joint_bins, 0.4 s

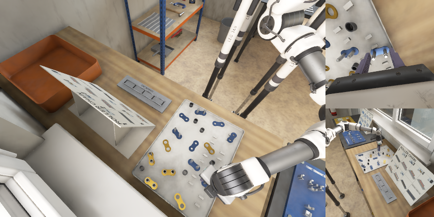R joints -54 83 99 88 96 81 160, 790 97 832, 0 0 -100, 25 97 0, 54. Torso joints 681. Base. Camera 928 -23 1473, -42 -30 -86, -58 81 0

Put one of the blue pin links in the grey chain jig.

128 127 129 127 128 127 128 32 128 128 128 128
